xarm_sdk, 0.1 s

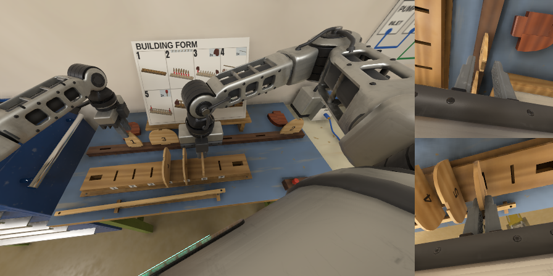R 331 -117 123, 0 0 -100, -33 -94 0, 6. L 550 99 112, 0 0 -100, 95 -33 0, 28. Base. Head -25 52. Camera 109 -32 504, 56 -26 -78, -43 -91 0
right.set_servo_cartesian([330.5, -117.3, 123.0, 179.9, 0.2, -19.1])
right.set_gripper_position(44)
left.set_servo_cartesian([550.4, 98.9, 112.3, -180.0, 0.3, 71.0])
left.set_gripper_position(214)
base.move(0.0, 0.0, 0.0)
head.move(-25.2, 51.5)

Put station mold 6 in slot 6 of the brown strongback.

right.set_servo_cartesian([330.5, -118.6, 117.5, 180.0, 0.2, -19.3])
right.set_gripper_position(0)
left.set_servo_cartesian([549.4, 97.8, 89.2, -180.2, 0.2, 70.6])
base.move(-0.1, 0.0, 0.0)
